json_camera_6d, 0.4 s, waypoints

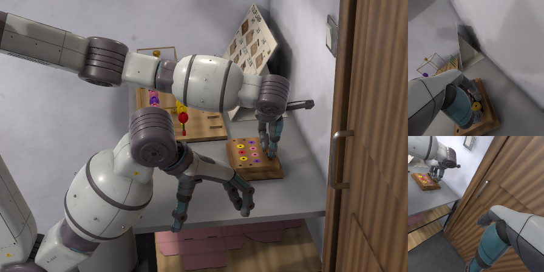R 12 158 1371, 3 87 49, 91 -23 36, 119, tips 21 -13 152, 30 130 154, 6 130 155. L 190 33 1941, 4 87 48, 14 47 -87, 20, tips 20 -37 152, 34 -80 154, 8 -74 153. Base. Camera 1068, -3 -87 -49
{"right": {"position": [0.012, 0.158, 1.371], "rotation": [-0.424, -0.431, 0.796, 0.905, -0.233, 0.356], "gripper": 0.119, "thumb": [0.021, -0.013, 0.152], "index": [0.030, 0.130, 0.154], "middle": [0.006, 0.130, 0.155]}, "left": {"position": [0.190, 0.033, 1.941], "rotation": [0.990, -0.105, 0.099, 0.137, 0.474, -0.870], "gripper": 0.020, "thumb": [0.020, -0.037, 0.152], "index": [0.034, -0.080, 0.154], "middle": [0.008, -0.074, 0.153]}, "base": [0.000, 0.000, 0.000]}

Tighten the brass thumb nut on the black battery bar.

{"right": {"position": [0.011, 0.158, 1.371], "rotation": [-0.425, -0.432, 0.796, 0.905, -0.234, 0.356], "gripper": 0.119, "thumb": [0.021, -0.013, 0.152], "index": [0.030, 0.130, 0.154], "middle": [0.006, 0.130, 0.155]}, "left": {"position": [0.189, 0.031, 1.943], "rotation": [0.948, -0.186, 0.259, 0.317, 0.460, -0.829], "gripper": 0.006, "thumb": [0.022, -0.040, 0.151], "index": [0.034, -0.080, 0.155], "middle": [0.008, -0.075, 0.153]}, "base": [0.000, 0.000, 0.000]}
